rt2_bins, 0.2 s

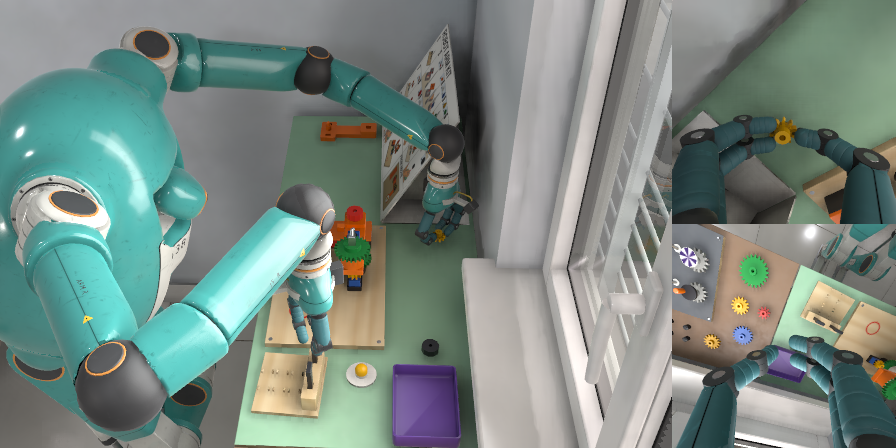R 398 -271 262, 0 0 -100, -40 92 0, 11, tips 0 -15 145, 12 13 146, -12 14 147. L 608 229 25, 0 1 -100, -66 -75 -1, 17, tips 0 19 129, 12 -15 131, -12 -15 131. Base. Camera 494 -1020 1114, -6 76 -65, 100 6 -3

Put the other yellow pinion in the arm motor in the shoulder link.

0 128 128 128 128 128 128 232 128 128 128 128 128 128 128 128 128 120 122 157 128 128 129 250 128 128 128 128 128 128 128 128 128 128 128 128
